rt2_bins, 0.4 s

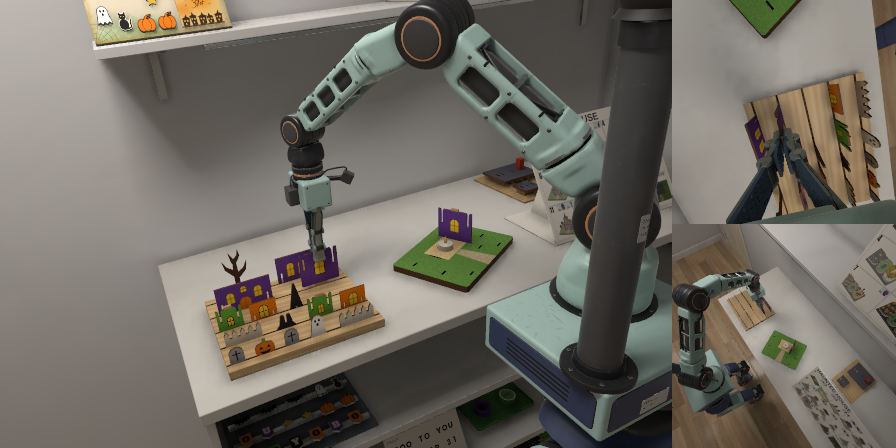R 515 284 105, 1 1 -100, -100 2 -1, 3. Base. Camera -417 605 650, 83 -33 -44, -41 -91 -10

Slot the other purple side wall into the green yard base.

0 127 122 136 128 129 173 255 128 128 128
